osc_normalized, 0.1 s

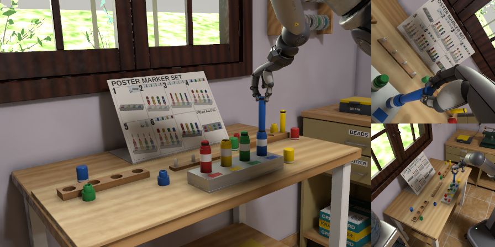R 238 -481 215, 0 -3 -100, 59 -80 3, 12, tips 13 26 104, 20 51 105, 6 50 105, -8 36 47. Base. Camera 443 533 365, 2 -98 -21, -100 -1 -4

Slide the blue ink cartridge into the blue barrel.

[-0.001, -0.001, -0.014, 0.000, 0.000, 0.000, 1.00, 0.000, 0.000, 0.000, 0.000, 0.000, 0.000, 0.000, 0.000, 0.000, 0.000, 0.000, 0.000, 0.000, 0.000, 0.000]
